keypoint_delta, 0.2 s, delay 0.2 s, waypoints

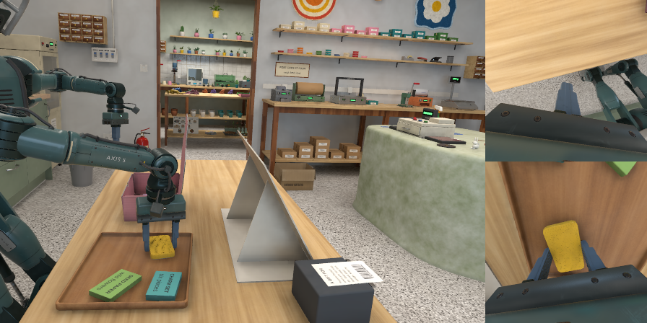R -179 424 812, -2 100 7, -94 0 -34, 55. L -500 312 1450, 2 100 -10, -29 -9 -95, 0. Base. Camera 1244, 1 24 97, 100 -5 0

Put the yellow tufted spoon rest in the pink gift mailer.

R499480500491500498509500504 L499500501501499498501499498 B500500500
